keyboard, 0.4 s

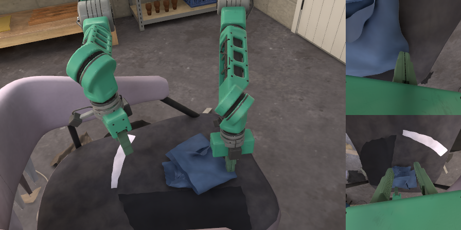R -162 548 526, 9 99 5, -51 0 86, 50. L 124 710 555, 1 100 -6, 100 0 9, 0. Base. Camera 1171, -4 65 76, 100 7 0

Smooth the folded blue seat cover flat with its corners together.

L> d2 r31
